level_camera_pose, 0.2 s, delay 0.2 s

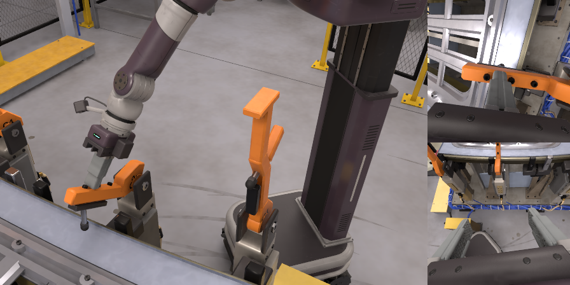R -54 386 1093, -22 73 -65, -95 -1 31, 94. L -240 597 635, -41 84 -37, 41 53 75, 0. Camera 1507, 1 61 79, 100 -2 0
R487596523478573435405499531094 L440649409459584463541553575000

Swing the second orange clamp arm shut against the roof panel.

R486596523478573436405499531094 L439654407459583463540553575000
